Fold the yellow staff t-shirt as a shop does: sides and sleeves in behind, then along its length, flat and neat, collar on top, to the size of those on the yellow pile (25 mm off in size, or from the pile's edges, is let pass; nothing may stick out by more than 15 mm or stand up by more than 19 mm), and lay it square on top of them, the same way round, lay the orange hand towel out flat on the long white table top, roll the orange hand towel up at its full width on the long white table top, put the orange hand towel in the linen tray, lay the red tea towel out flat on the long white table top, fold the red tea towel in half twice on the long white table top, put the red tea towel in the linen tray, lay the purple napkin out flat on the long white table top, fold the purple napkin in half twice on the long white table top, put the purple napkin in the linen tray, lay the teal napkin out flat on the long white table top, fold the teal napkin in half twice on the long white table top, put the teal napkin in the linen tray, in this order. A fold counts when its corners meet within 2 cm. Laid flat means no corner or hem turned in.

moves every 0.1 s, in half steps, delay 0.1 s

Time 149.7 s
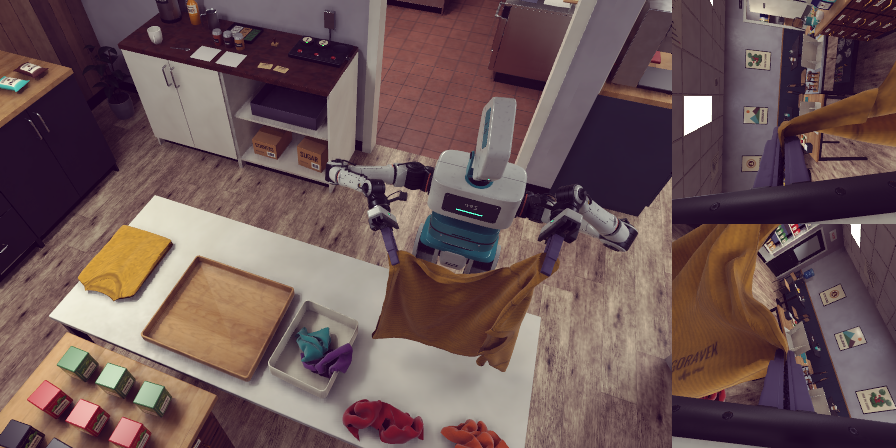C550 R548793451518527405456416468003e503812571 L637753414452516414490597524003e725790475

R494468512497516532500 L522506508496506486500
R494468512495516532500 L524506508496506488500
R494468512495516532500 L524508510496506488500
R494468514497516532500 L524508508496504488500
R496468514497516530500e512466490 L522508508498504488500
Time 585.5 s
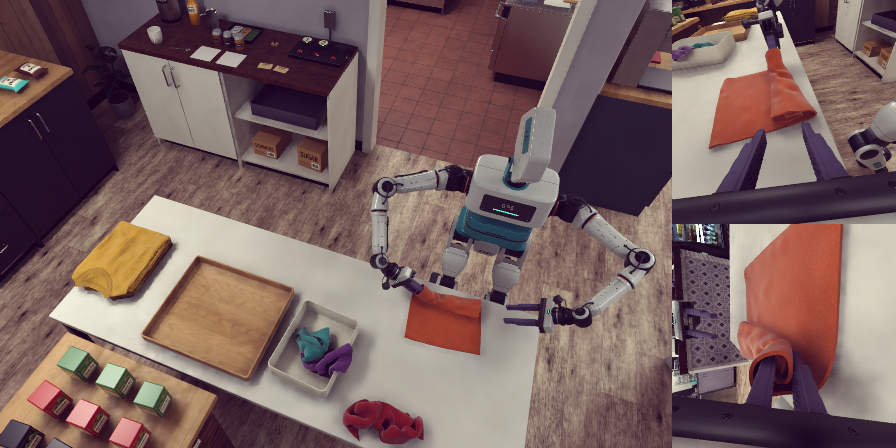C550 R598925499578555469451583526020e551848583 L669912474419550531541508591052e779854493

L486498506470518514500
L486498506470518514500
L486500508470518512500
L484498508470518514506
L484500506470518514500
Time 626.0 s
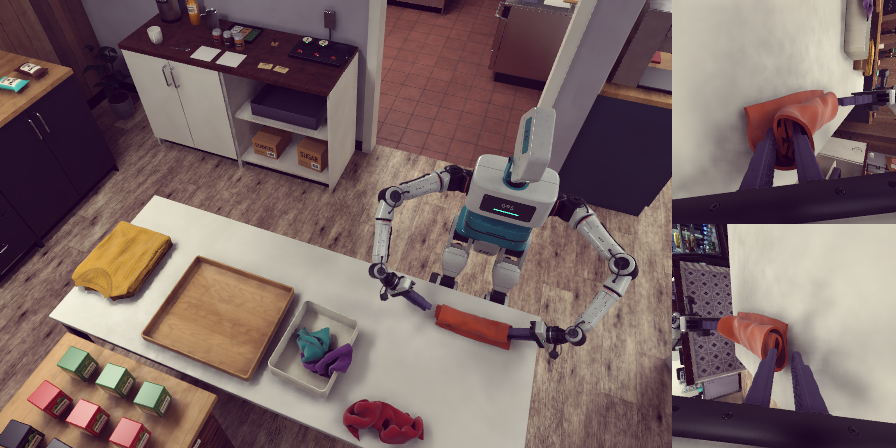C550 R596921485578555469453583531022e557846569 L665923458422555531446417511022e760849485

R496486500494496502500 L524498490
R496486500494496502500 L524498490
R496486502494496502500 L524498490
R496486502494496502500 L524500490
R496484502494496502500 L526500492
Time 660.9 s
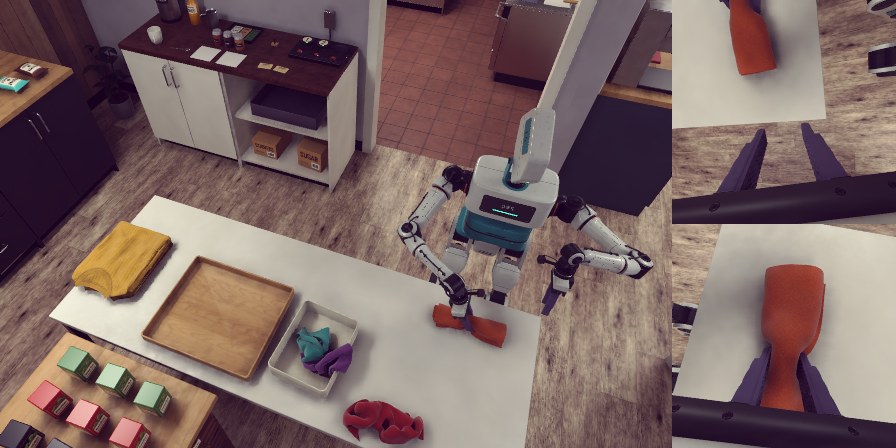C550 R638930470540590484464500407038e577877547 L700893469490596475536527589051e776855491

hold
R500502500500500500490
R500502500500500500490
R500502500500500500490
R500500500500500500490
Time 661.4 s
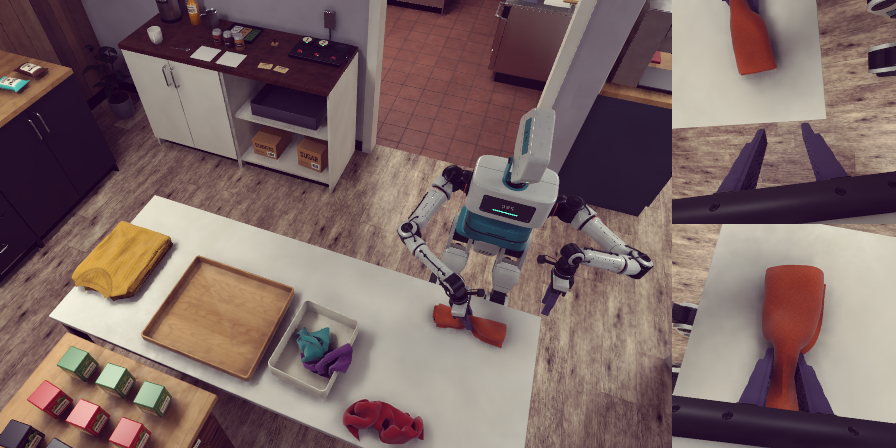C550 R638930470540590484464500407025e577877547 L700893469490596475536527589051e776855491

hold
hold
hold
R500502500500500502504
hold
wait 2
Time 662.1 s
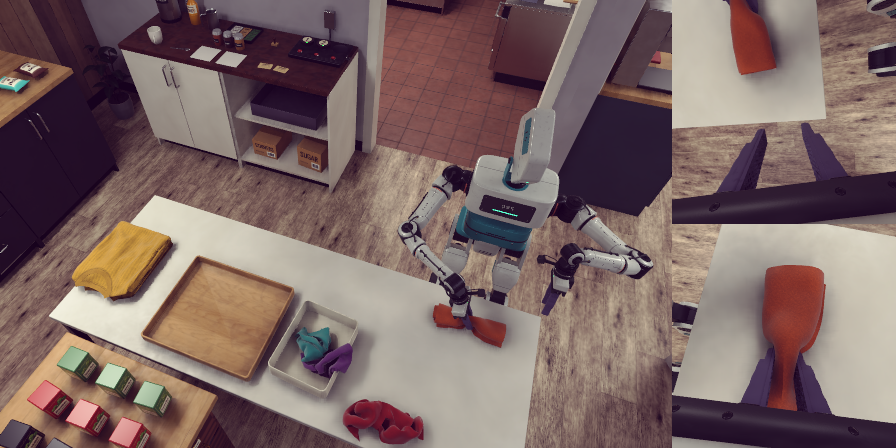C550 R638930470539591484464499407026e577877547 L700893469490596475536527589051e776855492

hold
R500490500
R500480500
R502474500
R502470498
R500458498e496476496
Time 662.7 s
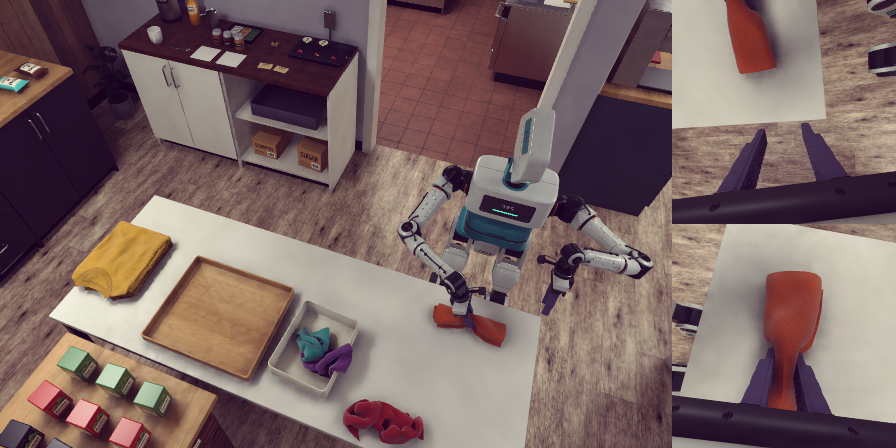C550 R638925470539591484464499407025e577875546 L700893469490596475536527589051e776855491

R498448500e496470494
R500444500e498470494
R500444500
R502442500
R502446500
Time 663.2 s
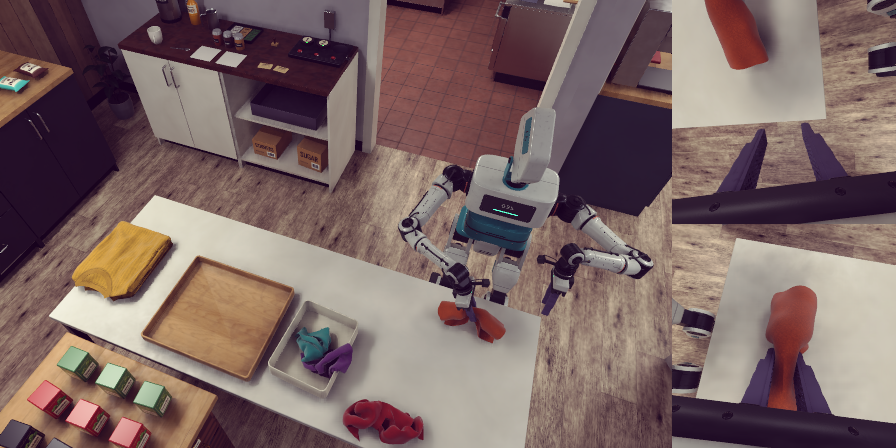C550 R638910470539591484464499407025e577867545 L700893469490596475536527589051e776855492

R500466500
R500488500
hold
hold
hold
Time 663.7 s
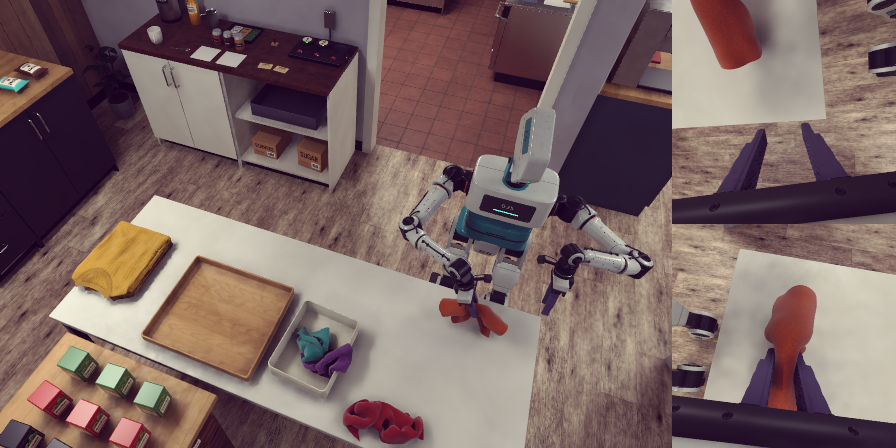C550 R638906470539591484464499407025e577865544 L700893469490596475536527589051e776855492

hold
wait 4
L492502488508502508510
L482506476516502514521
L480508472518502516500
L478508472518504516526
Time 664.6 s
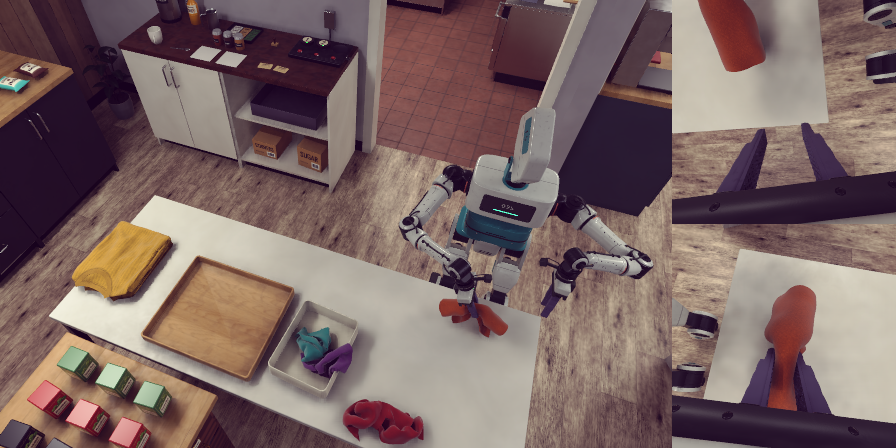C550 R638906470539591484464499407025e577865544 L698894466483597483535522591068e776856492

L478506472516504516500
L480506472516502516511
L480506472516502516500
L480506472516502516511
L480504472516502516500
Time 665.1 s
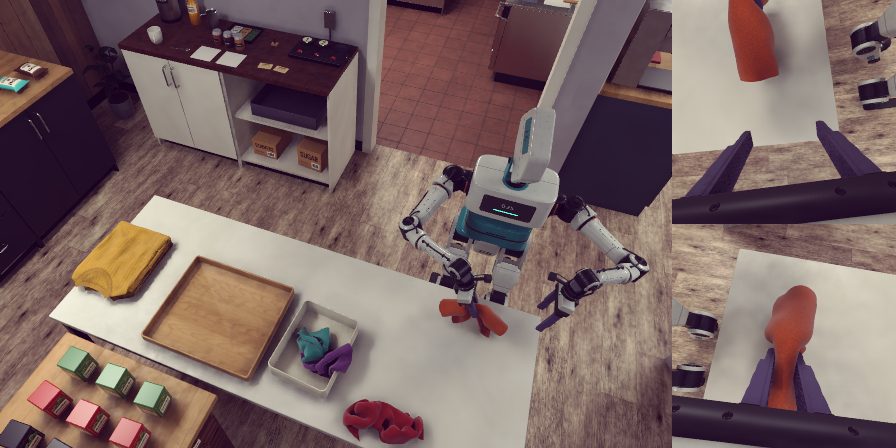C550 R638906470539591484464499407025e577865544 L692896458469595501536511593103e773860490

L480504472518502516510
L480504472518502516500
L482506474514502516500
L490504484508502510500
hold
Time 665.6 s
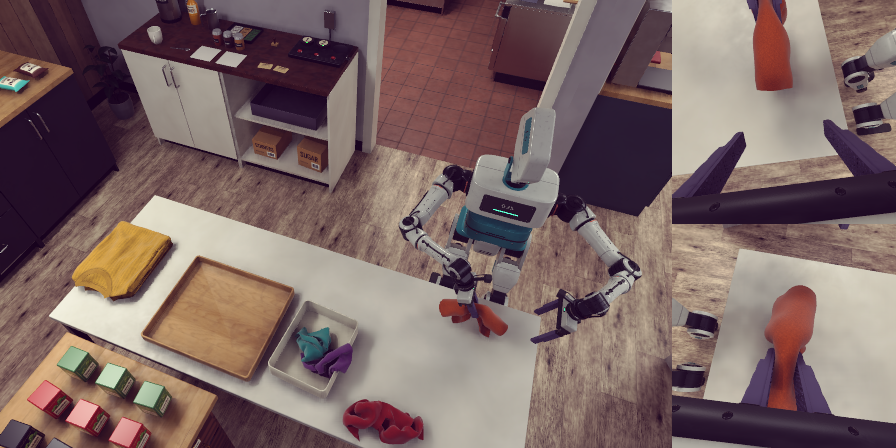C550 R638906470539591484464499407025e577865544 L687897451456588517537501593115e767863488

L500498500
hold
hold
hold
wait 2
R498496500500504500500 L506500508496498496495
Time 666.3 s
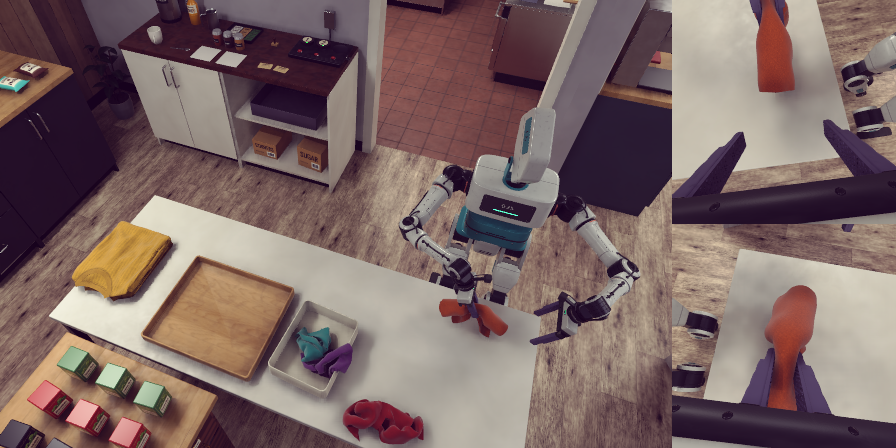C550 R638906470539591484464499407025e577865544 L687897451456588517537501593115e767862488

R496492502 L512500518492498492489
R494490502500504500500 L514498522490498492500
R494492502500504500500 L514498522490498492494
R494492504500504500500 L514498520492500492500
R496490504500504500500 L514498520492500492494
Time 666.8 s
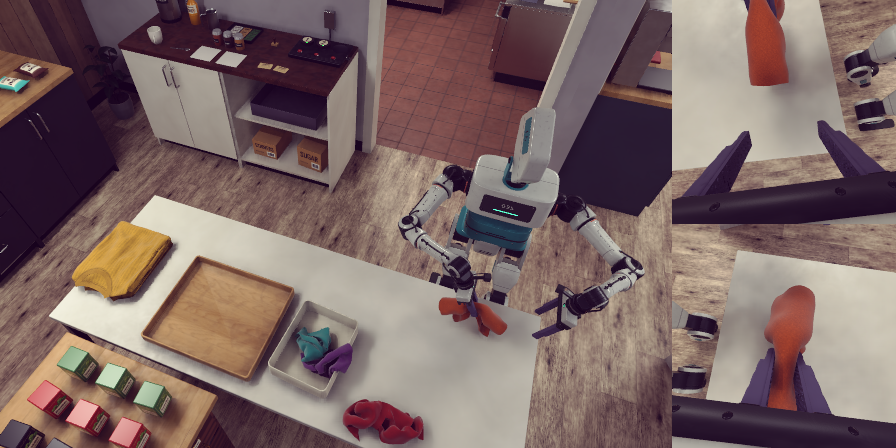C550 R637904471539591483461500408025e576864545 L690897456461592509536506593098e773861490

R496490502500506500500 L514498520490498490500
R496492502 L514498520490498490494
R494492504500504500500 L514498520492498492500
R496492504500504500500 L514498522492500492494
R496490502500504500500 L514498520490500490500
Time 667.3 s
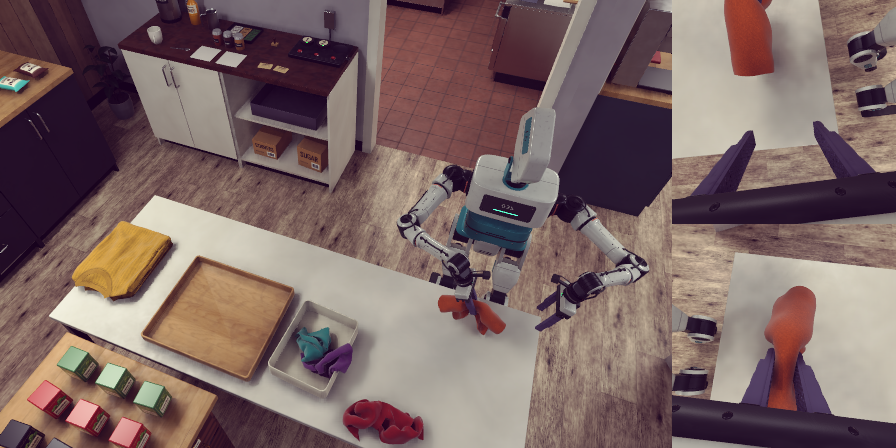C550 R635902472538591482457500410024e574863546 L694896461469595499535512593080e777860492

R496490502500504500500 L514498520490498490494
R494492504500506500500 L514498522492498492500e510488506
R494492504500506500500 L514498522492498492495e510488506
R496492504500504500500 L514498520492500492500e506490504
R498492504500504500500 L514500520492500490494
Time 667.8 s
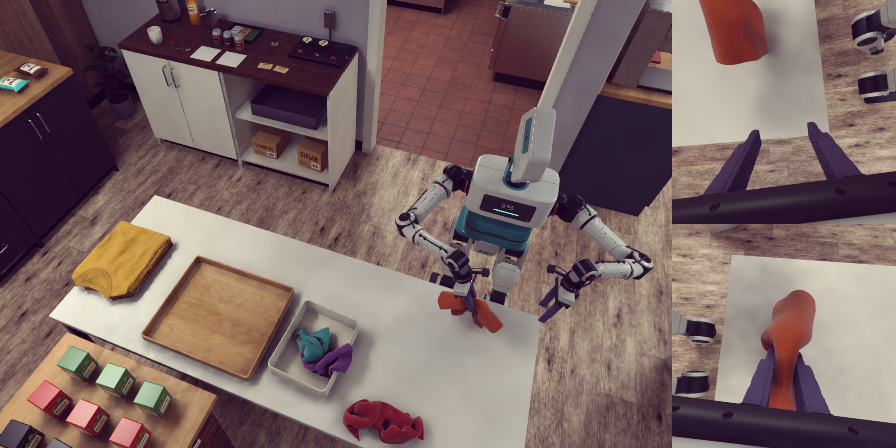C550 R634899473537591480453500412024e573862547 L698896467477597490535518592069e780857494

R496492502500504500500 L516498520490498490500
R496492502500504500500 L514496522490498492494
R496492502500506500500 L516498522492498492500
R494490504500506500500 L514498520492498492494
R494490504500504500500 L514498520490500490500
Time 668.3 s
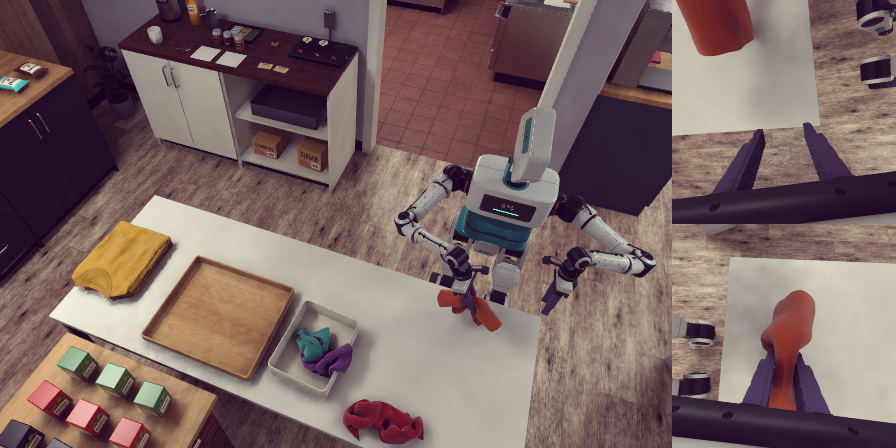C550 R633897474536591479450500414024e572861548 L702895473485597480535524591051e781856495

R494492504500506500500 L514498518492500490500
R486494514500518500500 L508498512
R474494526500530500500 L502500504498500500500
R469496533500536498500
R467498533500538500500
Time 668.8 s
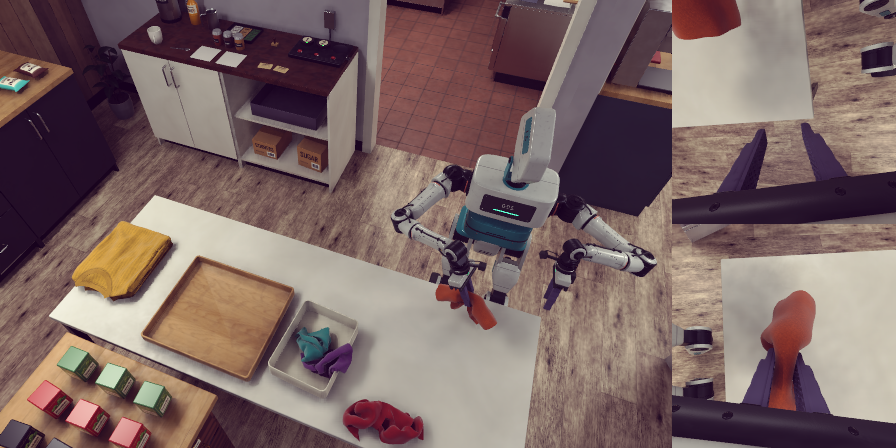C550 R629895478532591472436499423024e566862554 L704895476489596475536527589051e782855495

R467498533502536500500
R469498533502536500500e473492536
R469498533500536500500e475490536
R467496535500536500500
R467496535502536500500
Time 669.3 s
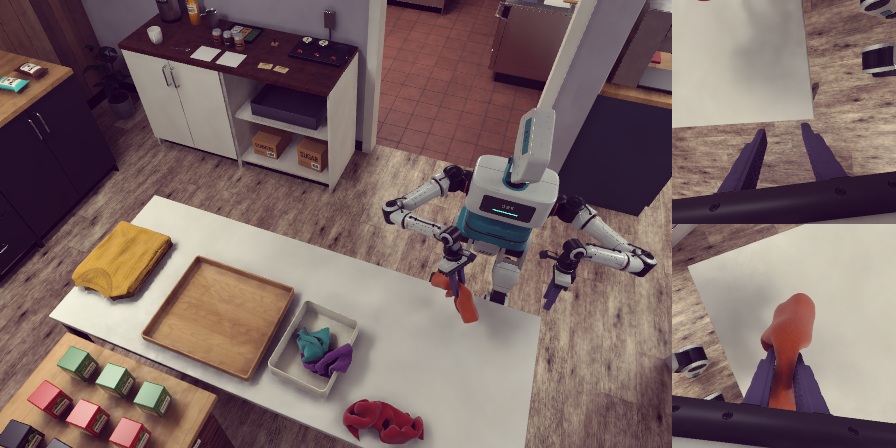C550 R620895487521590462413499450024e559860565 L704895476489596475536527589051e781856495

R467498535502538500500 L500500500
R467498535500538500500
R467498535500536500500
R467498535502536500500
R467496535502536500500
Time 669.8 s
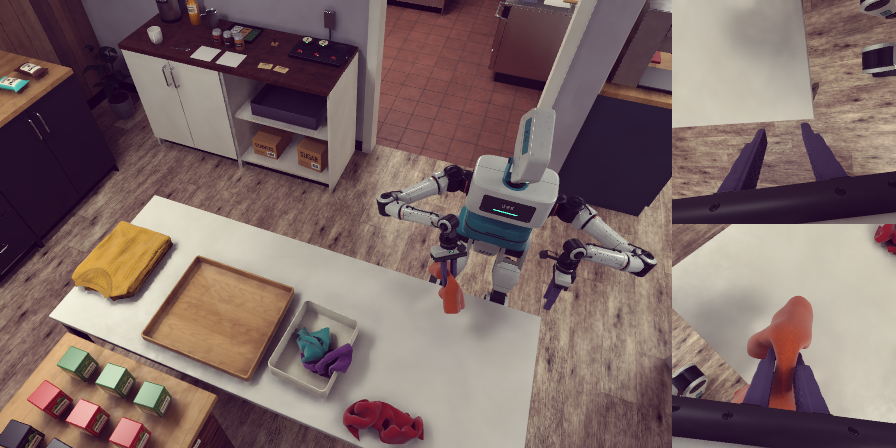C550 R611894497507590458402499483023e554859574 L704895476489596475536527589051e781856495

R467494535500536500500
R467494535500536500500
R467496537502538500500
R467498537502538500500
R467498537500536500500
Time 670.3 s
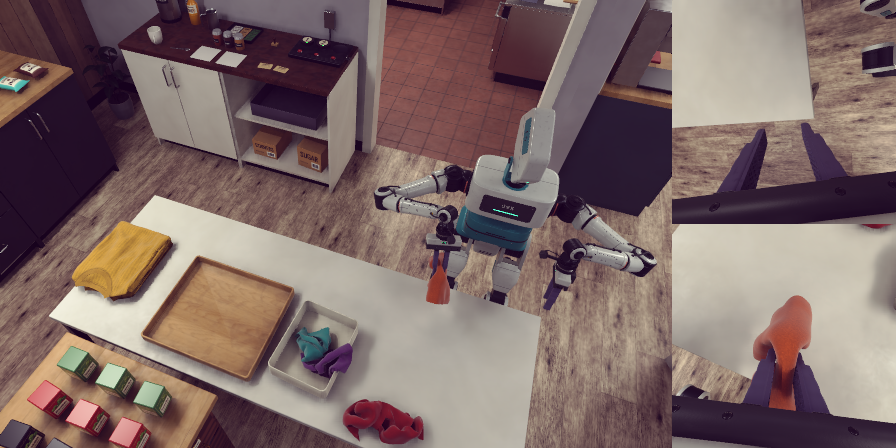C550 R602893506492590458402500518023e552857580 L704895476489596475536527589051e781856495

R469496535500534500500
R480498520502522500500
R494500506
hold
hold
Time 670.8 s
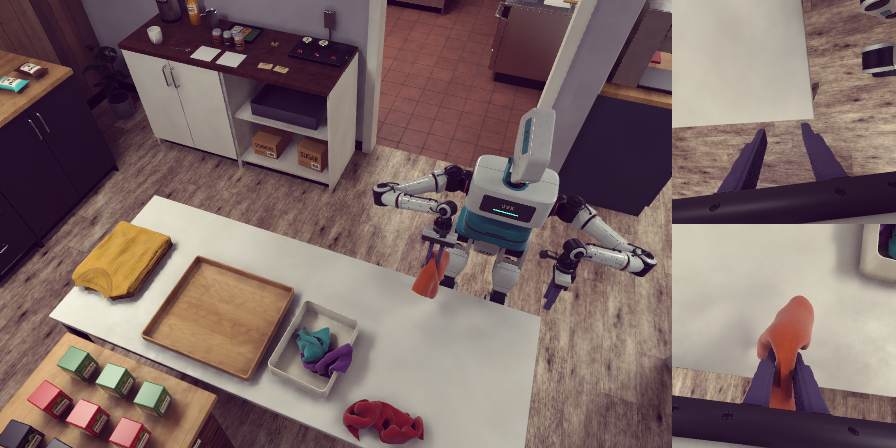C550 R596892512484591461407500536023e551857582 L704895476489596475536527589051e781856495

hold
hold
hold
hold
hold
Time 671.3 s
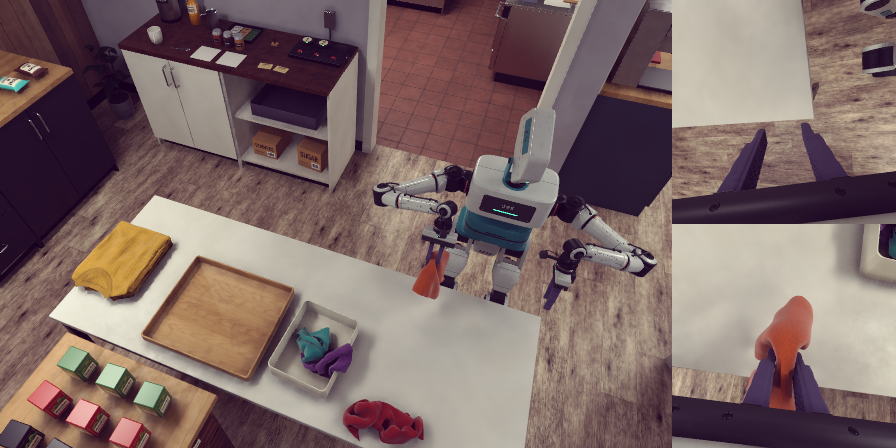C550 R596892512484591461407499536023e551857582 L704895476489596475536527589051e781856495

hold
hold
hold
hold
hold
